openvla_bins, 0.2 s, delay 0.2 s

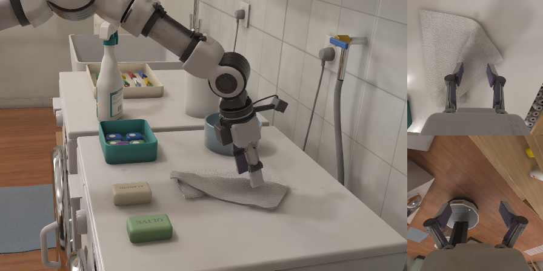R -290 411 253, -6 93 37, -47 30 -83, 96. L 92 76 1023, 21 85 48, 39 38 -84, 50. Camera 502, 6 -93 -37

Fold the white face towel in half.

128 128 128 128 128 128 255 136 134 123 128 128 127 133
